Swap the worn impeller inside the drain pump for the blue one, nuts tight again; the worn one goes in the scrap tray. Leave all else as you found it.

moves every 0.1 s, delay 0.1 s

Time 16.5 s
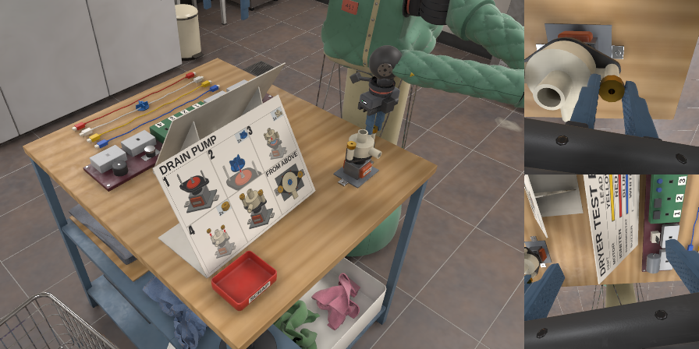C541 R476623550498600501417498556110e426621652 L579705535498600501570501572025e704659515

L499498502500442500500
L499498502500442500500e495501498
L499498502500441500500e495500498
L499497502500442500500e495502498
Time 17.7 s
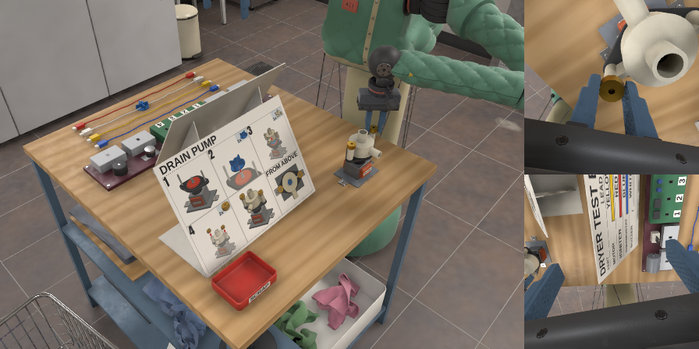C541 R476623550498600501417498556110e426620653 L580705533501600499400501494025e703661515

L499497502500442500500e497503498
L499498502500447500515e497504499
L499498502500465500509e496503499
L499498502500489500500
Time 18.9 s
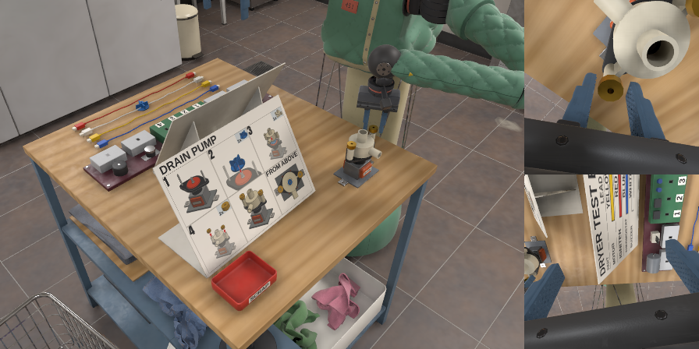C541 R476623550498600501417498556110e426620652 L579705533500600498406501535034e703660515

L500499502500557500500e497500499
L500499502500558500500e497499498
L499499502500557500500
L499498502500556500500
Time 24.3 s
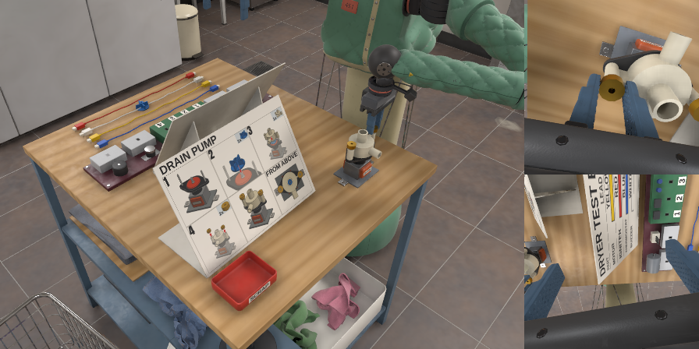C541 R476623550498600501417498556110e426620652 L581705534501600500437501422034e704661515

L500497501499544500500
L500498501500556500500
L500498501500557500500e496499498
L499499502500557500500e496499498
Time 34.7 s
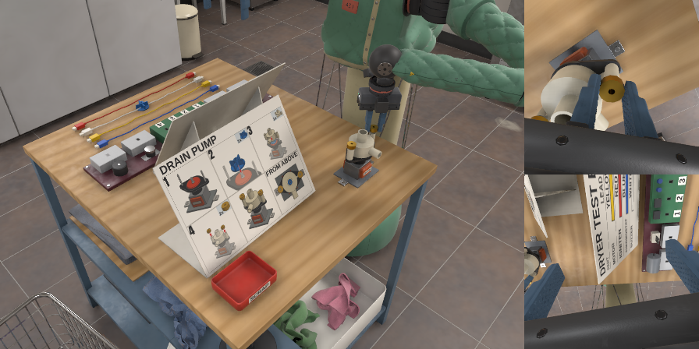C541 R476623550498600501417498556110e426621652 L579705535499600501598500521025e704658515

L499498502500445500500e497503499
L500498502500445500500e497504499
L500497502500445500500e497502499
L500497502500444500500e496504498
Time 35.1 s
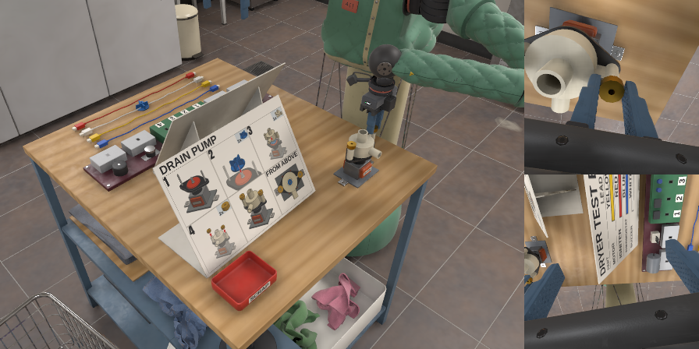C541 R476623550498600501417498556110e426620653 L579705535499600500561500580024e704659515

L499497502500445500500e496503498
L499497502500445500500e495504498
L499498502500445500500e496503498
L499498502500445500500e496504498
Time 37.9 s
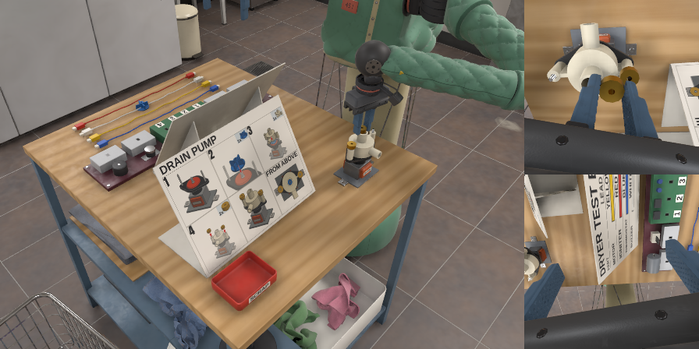C541 R476623550498600501417498556110e426620652 L564694512501600500409501458024e688658509

L468515458499520501500e466509491
L474523465499517501500
L482530476499512501500
L490539487499507500500
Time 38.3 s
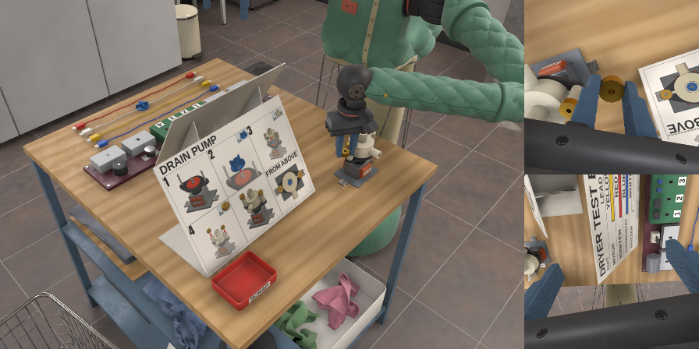C541 R476623550498600501417498556110e426621652 L552703496500600500402500482024e678662506

L496548496
L499552500e495522503
L500550501e495520503
L500541501e495518502
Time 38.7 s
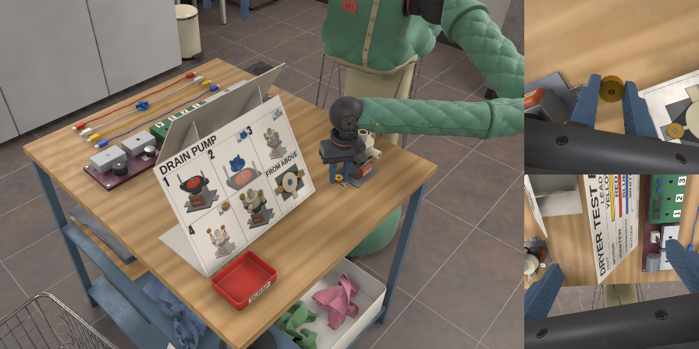C541 R476622550498600501417498556110e426620653 L551725494501600499401501484024e677670507

L499531502e494517501
L499519502e493512501
L499513502e494508501
L500509503
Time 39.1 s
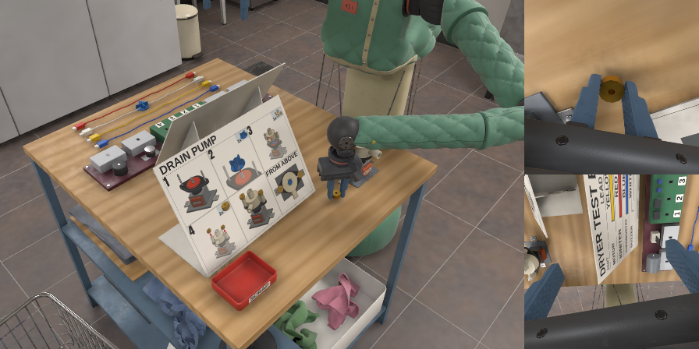C541 R476623550498600501417498556110e426620652 L551735494501600499401500484024e677674508

hold
L500501502
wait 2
L500499501
hold
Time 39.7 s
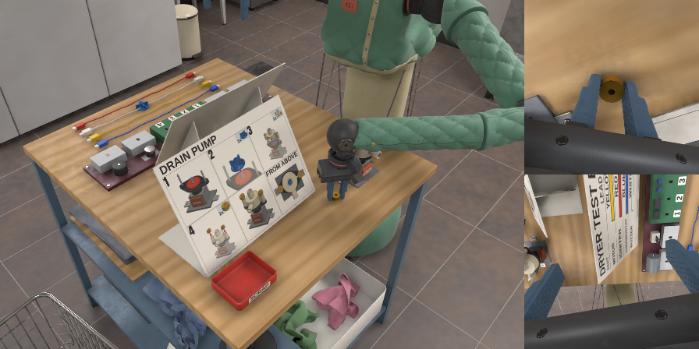C541 R476623550498600501417498556110e426620652 L551736495501600499401500484024e677675508

hold
hold
L500498502
hold
hold
L500498501
L500498501500500500516
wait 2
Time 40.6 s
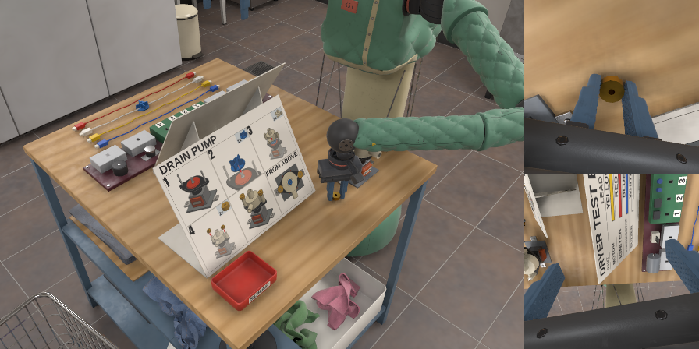C541 R476623550498600501417498556110e426620652 L551736495501600499401500484024e677675508

hold
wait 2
L500497501
L500489502
L501478502
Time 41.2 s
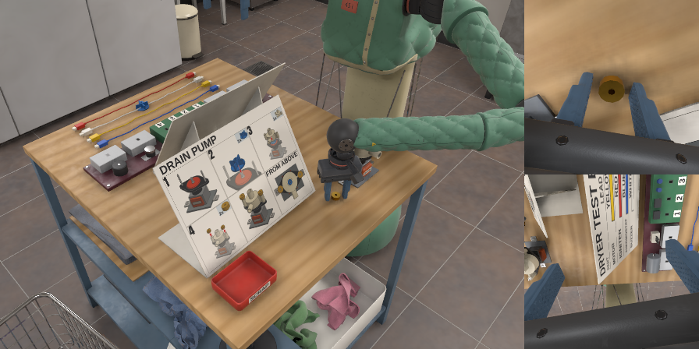C541 R476623550498600501417498556110e426620652 L551736495501600499401500484040e677674508

L500464502
L500453502
L500444501e493480495
L500441501500501500500e493478495
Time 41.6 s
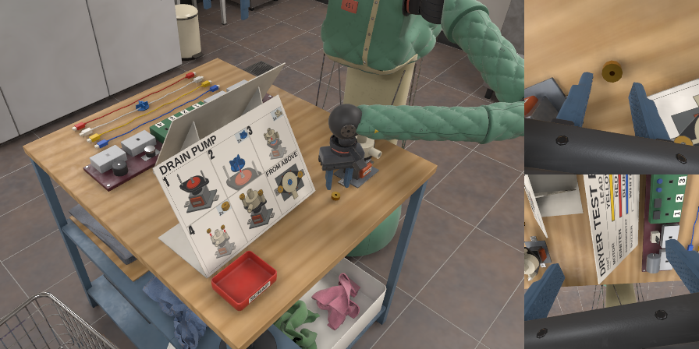C541 R476623550498600501417498556110e426620653 L551723495500600499401500484040e677670507

L500445502500504500500e492480495
L501455503500509500500
L502464505500522500500
L503473507500535500500
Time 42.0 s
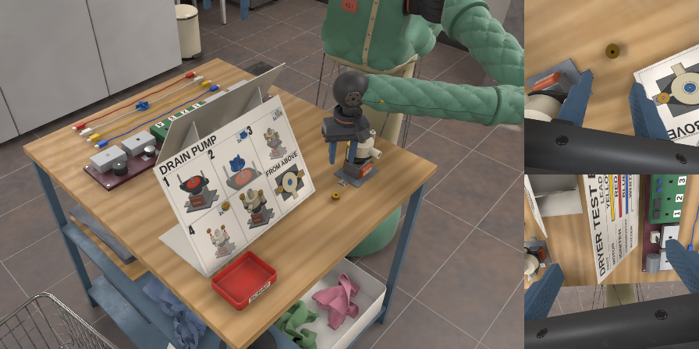C541 R476623550498600501417498556110e426620652 L552699495500600499400500494040e677660506

L504484509500545500500
L504491510500550500500e497496499
L504496511500553499500e497497499
L504497511500552499500e497499499
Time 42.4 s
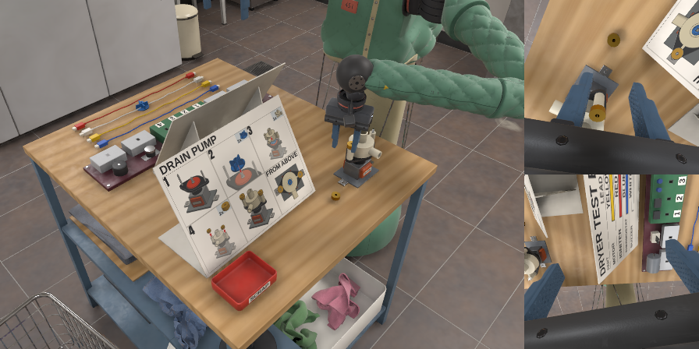C541 R476623550498600501417498556110e426620652 L553693499499600499418500557040e678657506

L504498511500552500500e499501500
L505498511500552500500e500502500
L505498511500553500500e499501500
L505499510500553500500e499502500
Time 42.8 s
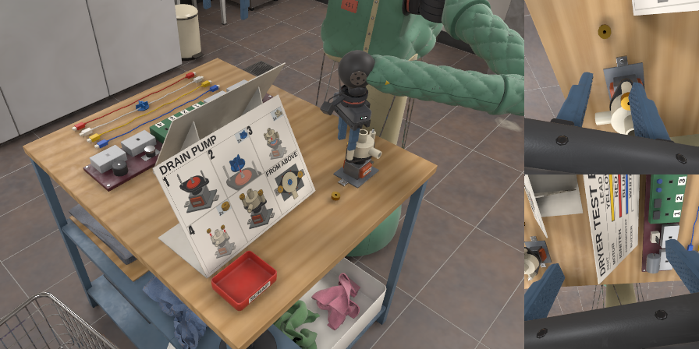C541 R476623550498600501417498556110e426620653 L554693503499600500481500598040e680657506

L504498510500553500500e499502500
L505499511500552500500e499502500
L504498510500552500500e499502500
L504497510500554500500e499501499
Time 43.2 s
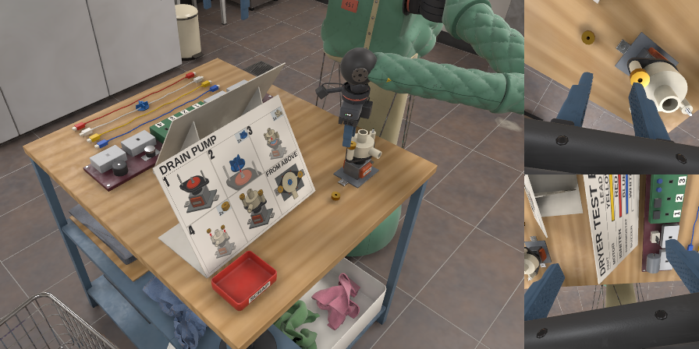C541 R476623550498600501417498556110e426620653 L556693507499600501546500589040e682656507

L504498511500553500500e499501500
L505499511500552500500e499503500
L504497511500553500500
L505501512500553500500
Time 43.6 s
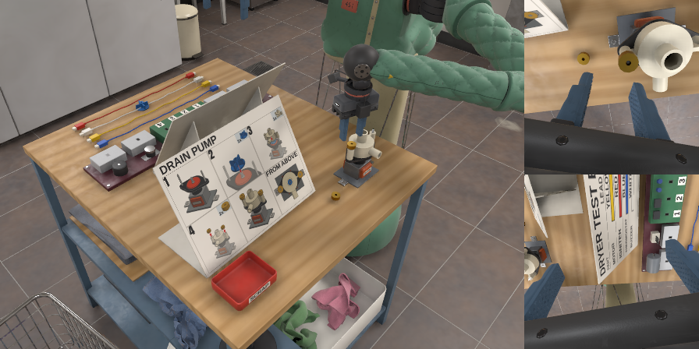C541 R476622550498600501417498556110e426619653 L558692511499600501595500532040e684655507

L504499510500549500500
L503502508500543500500e499502500
L502508507500532500500e499503500
L501513505500519500500
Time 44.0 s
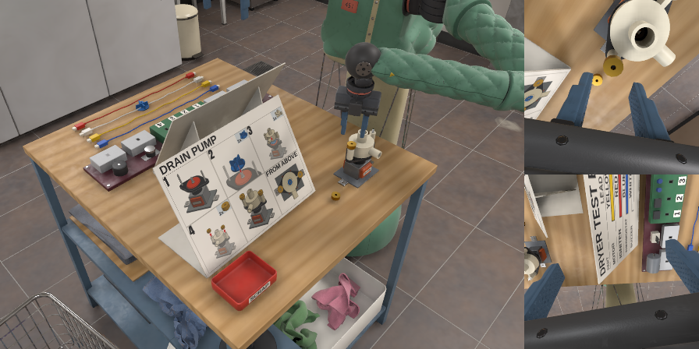C541 R476623550498600501417498556110e426620653 L561694516501600501590500456040e686656508

L500518503500508500500
L499519502
L500517502
L501512502499500500460
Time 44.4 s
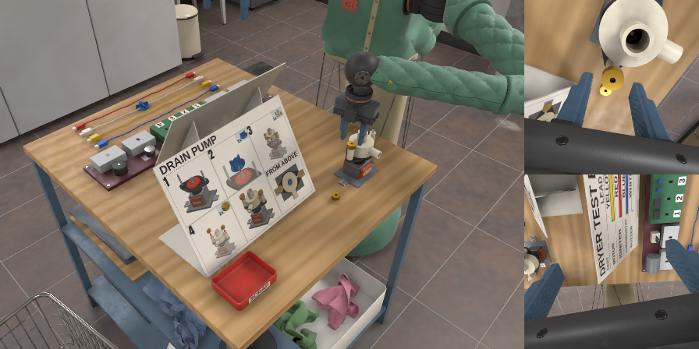C541 R476623550498600501417498556110e426620653 L561702516501600502584500446040e686660508

L500506501
L500501502500500500500
hold
hold
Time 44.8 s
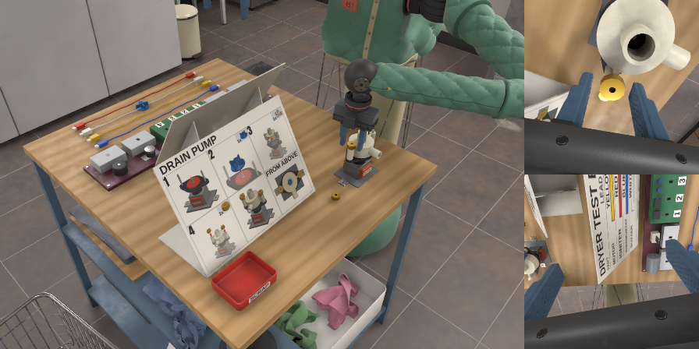C541 R476623550498600501417498556110e426620653 L562705516501600501584500446040e687660509

hold
hold
hold
hold
hold
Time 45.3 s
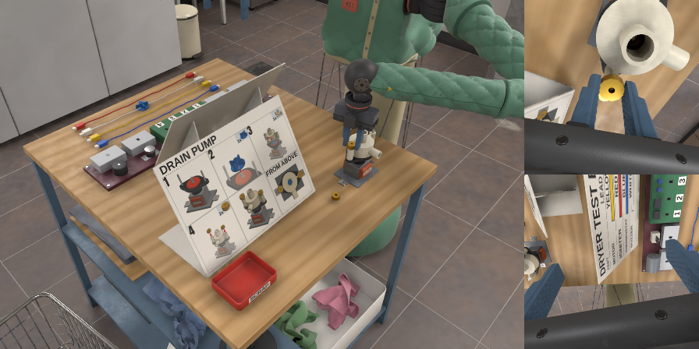C541 R476623550498600501417498556110e426620653 L562705516501600501584500446024e687660509

L499498501500478500500
L500498501500457500500e495502498
L500498501500447500500e495501498
L500498501500446500500
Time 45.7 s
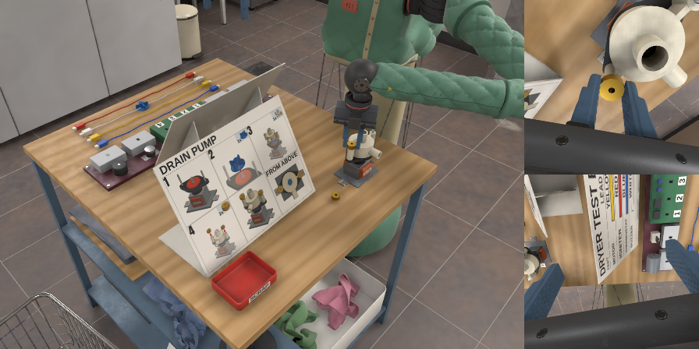C541 R476623550498600501417498556110e426621652 L561705516500600502600500492024e687661508

L500498501499445500500
L500498500499447500500
L499498500500447500500
L499498501500446500500e494504499
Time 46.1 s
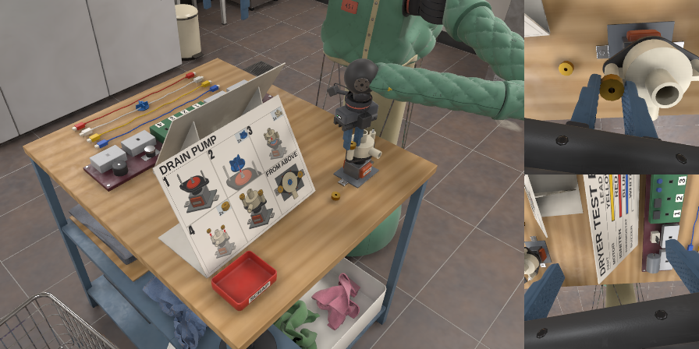C541 R476623550498600501417498556110e426621652 L560705516499600501576500566024e687662509

L499498501500447500500e494502499
L499498501500446500500e494503499
L499498501500446500500e494505499
L499498501500447500500e494505499
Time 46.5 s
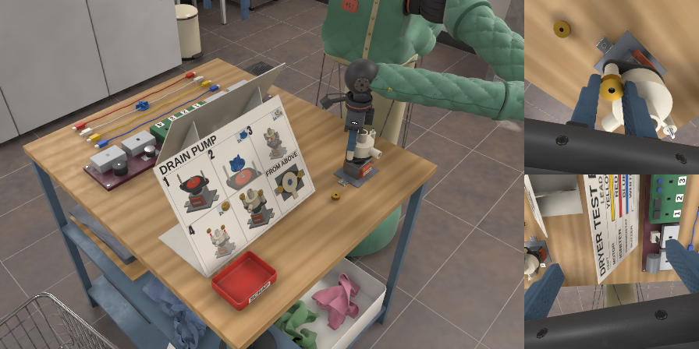C541 R476623550498600501417498556110e426620652 L560705515499600500507500600024e687663509

L499498501500447500500e494505499
L500498501500447500500e495505499
L500498501500447500500e495505499
L500499501500446500500e495506500
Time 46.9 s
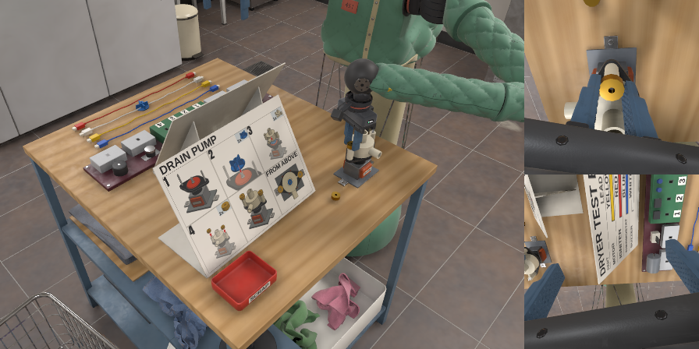C541 R476623550498600501417498556110e426621652 L561705514499600499435500576024e686664509

L499499501500447500500e495506500
L499499501500447500500e494505499
L500498501500446500500e495506499
L500498501500446500500e495506499
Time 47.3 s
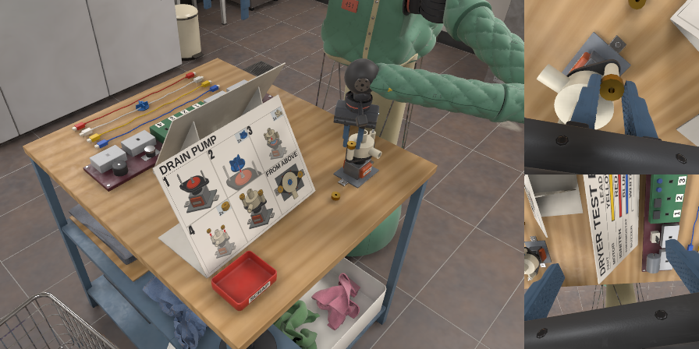C541 R476623550498600501417498556110e426620652 L561705514500600499402500518024e686665509

L500498501500446500500e495505500
L500498501500445500500e495504499
L500498501500447500500
L500498501500449500514
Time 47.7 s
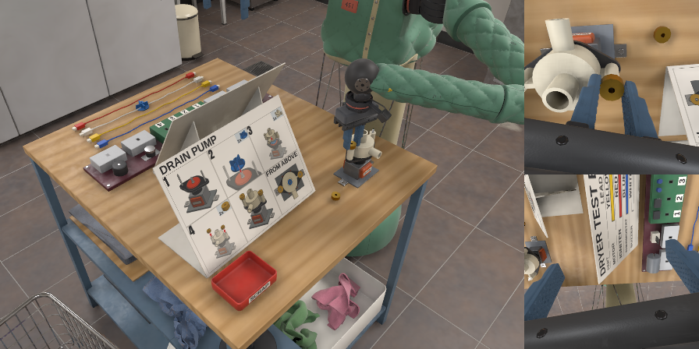C541 R476623550498600501417498556110e426621652 L562705515501600499424500435024e686667509

L500498501500468500510
L499498501500491500500
L500498501500520500500
L500498501500544500500
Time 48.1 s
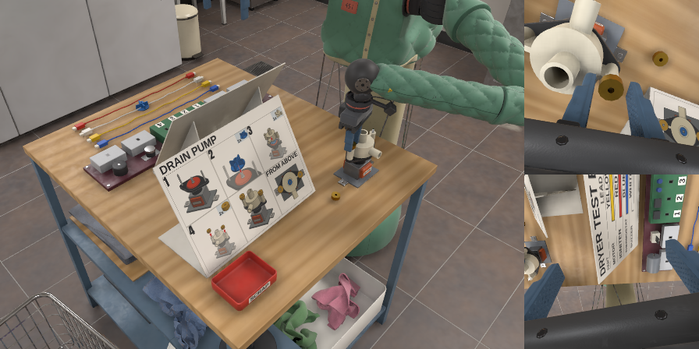C541 R476623550498600501417498556110e426620652 L562705515501600500435500424034e686667509

L500498502500555500500e495498499
L500498502499557500500e495496498
L500498502499558500500e495497498
L500500502500558500500e495500498
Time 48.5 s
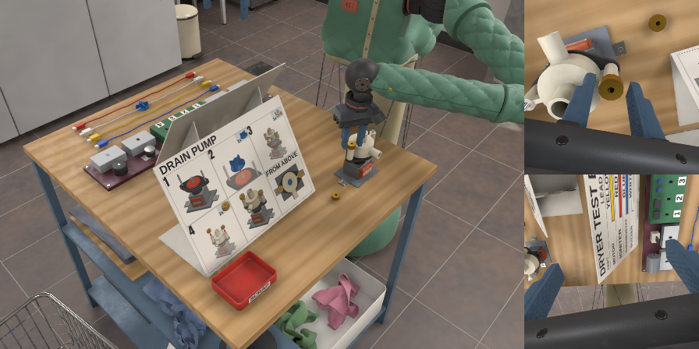C541 R476623550498600501417498556110e426621652 L562705514500600499400500495034e687666509

L499498501500557500500e495498498
L500498501500557500500e495499499
L500497501500556500500e494499499
L500498502500557500500e494498498
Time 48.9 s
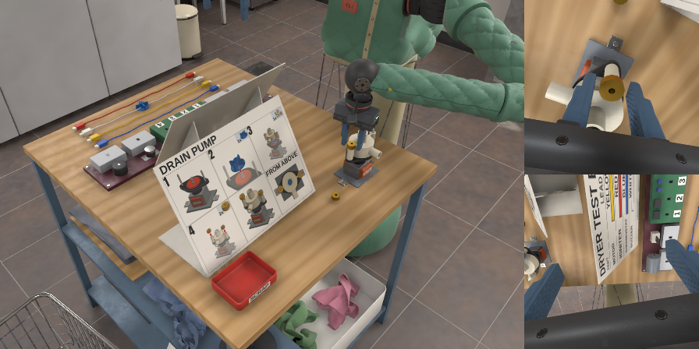C541 R476623550498600501417498556110e426620652 L561705514499600499422500563034e687664509

L500499502500557500500
L499498501500557500500
L499498501499558500500
L499499501499558500500e494498498
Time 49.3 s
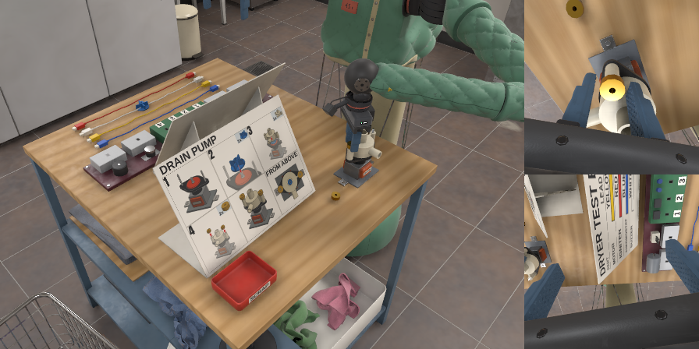C541 R476623550498600501417498556110e426621652 L560705515499600500493500600034e686663509

L500498502500558500500e495496498
L500497501500557500500
L500499502500557500500
L500499502500557500500
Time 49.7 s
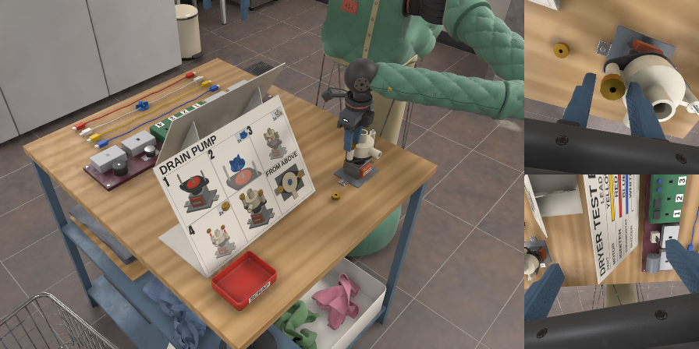C541 R476623550498600501417498556110e426621652 L560705516499600501570500571034e686662509

L500499502500557500500e495499499
L500498501499558500500e496497499
L500498501499557500500e496499499
L500499502500557500500e496500498
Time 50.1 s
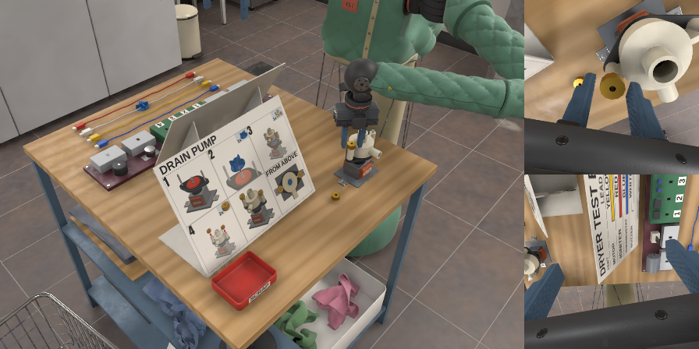C541 R476623550498600501417498556110e426620653 L561705516500600501600500496034e687661509

L500498502500558500500
L500498501500557500500
L499498501500556500500
L500499502500554500485e496499499
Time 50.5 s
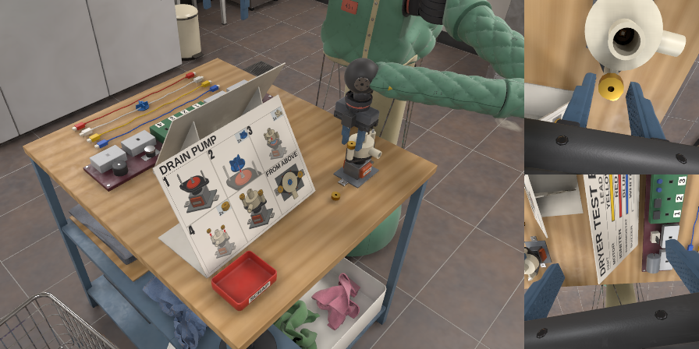C541 R476623550498600501417498556110e426621652 L562705516501600501556500417034e687660508

L500499502500536500500
L500498502500514500500
hold
hold
